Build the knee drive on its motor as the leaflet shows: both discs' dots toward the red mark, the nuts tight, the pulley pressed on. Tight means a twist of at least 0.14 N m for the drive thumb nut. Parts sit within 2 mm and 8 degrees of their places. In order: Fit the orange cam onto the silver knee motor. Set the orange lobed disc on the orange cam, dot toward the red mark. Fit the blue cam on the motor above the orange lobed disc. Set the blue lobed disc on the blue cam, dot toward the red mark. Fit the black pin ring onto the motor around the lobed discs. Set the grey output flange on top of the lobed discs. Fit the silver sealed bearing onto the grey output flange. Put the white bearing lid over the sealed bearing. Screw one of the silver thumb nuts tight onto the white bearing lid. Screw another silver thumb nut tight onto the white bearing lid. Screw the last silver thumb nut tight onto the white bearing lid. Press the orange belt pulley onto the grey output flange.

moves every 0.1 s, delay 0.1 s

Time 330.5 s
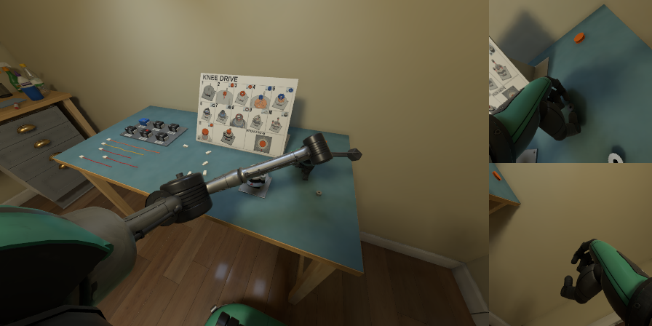C543 R638579278554571545508442581015t517526607i517568608m506543574r490540566l479539560e602540154 L547613356500600502487502401015t518474606i517432607m507457575r490460566l479461560e463575305 E522536

L500505500
L500505500
L500505500
L500499500
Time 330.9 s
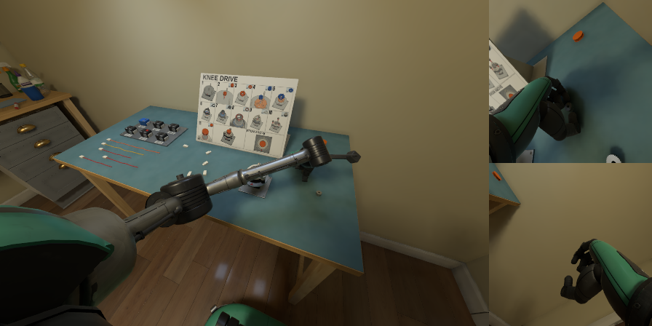C543 R638579278554571545508442581015t517526607i517568608m506543574r490540566l479539560e602540154 L548615356501600503487503401014t517474606i517432607m507457575r490460566l479461560e463576305 E522536

Lt500501501
hold
hold
hold
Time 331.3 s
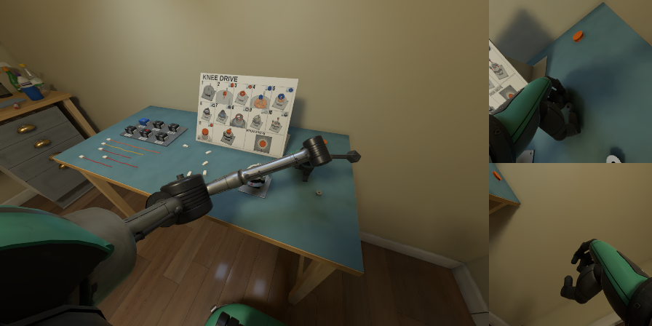C543 R638579278554571545508442581015t517526607i517568608m506543574r490540566l479539560e602540154 L548614356501600502487502401015t517474606i517432607m507457575r490460566l479461560e463576305 E522536

hold
L499500500
L499501499
L499502499501500500500t500496500i500503501
Lt500495500i500504501
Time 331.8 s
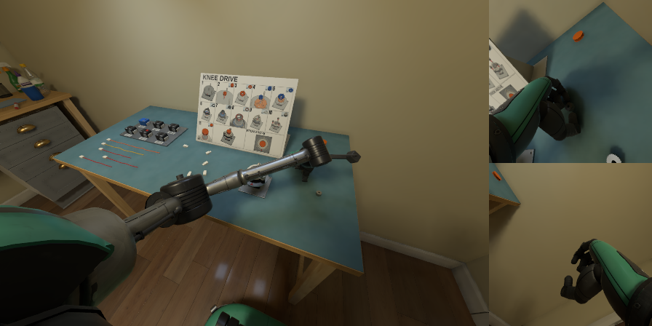C543 R638579278554571545508442581015t517526607i517568608m506543574r490540566l479539560e602540154 L547615355501600503487503401015t517474606i517432607m507457575r490460566l479461560e463576305 E522536

Li500505500
Li500505500
Li500505500
L499502500t500499500i500505500
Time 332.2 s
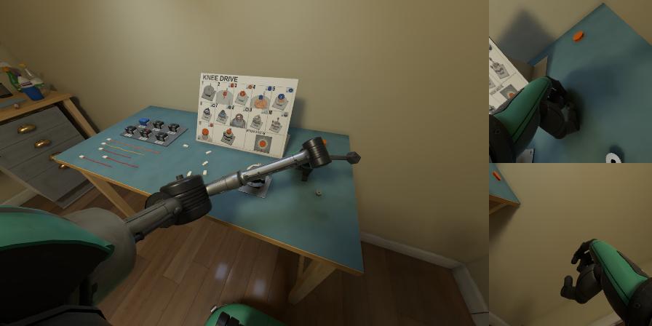C543 R638579278554571545508442581015t517526607i517568608m506543574r490540566l479539560e602540154 L547615355501600503487503401008t517470606i518437608m507457575r490460566l479461560e463576305 E522536

L499503500t500498500i500505500
Lt500501500i500501500
Lt500498499i500502499m500500498r500500499l500500499
Lt501496498i501504497m500500497r500500497l501500497
L500502500i501504498m500500497
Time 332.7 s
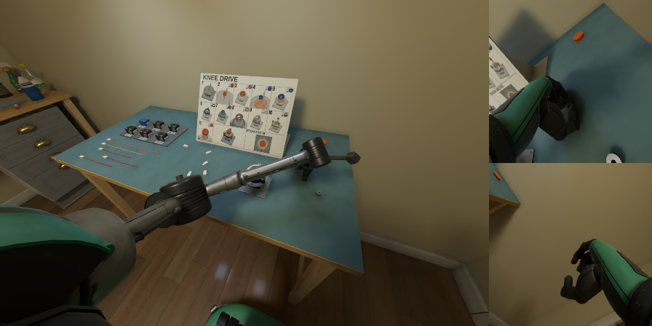C543 R638579278554571545508442581015t517526607i517568608m506543574r490540566l479539560e602540154 L547615356501600504487504401006t517469606i518440608m507457574r490460566l478461560e462576305 E522536

Lt501496499i501505498m500500497r500500497
Lm500500497r500500497l501500497
hold
Lt500497499i501506498m500500497r500500497
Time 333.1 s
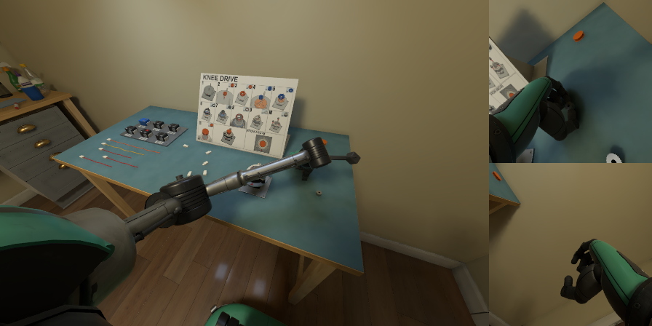C543 R638579278554571545508442581015t517526607i517568608m506543574r490540566l479539560e602540154 L547615356501600504487504401004t518467605i518440607m507457570r491460562l479461557e463576305 E522536

L499499500m500500497r499500497l500500498
L498490499
L493478498500498500500t500498499i501505498m500500497r500499497l500500498
L481466496500494500500t499499499i500503498r500499499l500499499
